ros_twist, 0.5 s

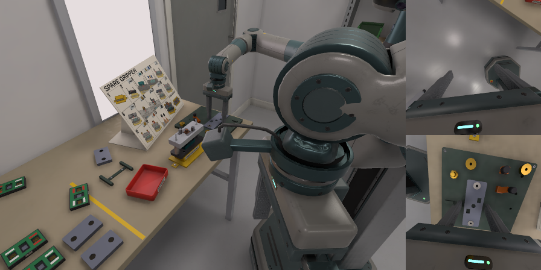R 477 -342 31, 0 0 -100, 81 -58 0, 70. L 462 428 276, 0 0 -100, 0 -100 0, 128. Base. Camera 563 588 604, -2 -81 -59, -100 3 -1

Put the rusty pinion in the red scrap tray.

right_twist: {linear: {x: 0.048, y: 0.079, z: 0.101}, angular: {x: 0.01, y: 0.00, z: -0.12}}
right_gripper: {position: 0.022}
left_twist: {linear: {x: 0.000, y: 0.000, z: 0.000}, angular: {x: 0.00, y: 0.00, z: 0.00}}
left_gripper: {position: 0.128}
cmd_vel: {linear: {x: 0.000, y: 0.000}, angular: {z: 0.000}}
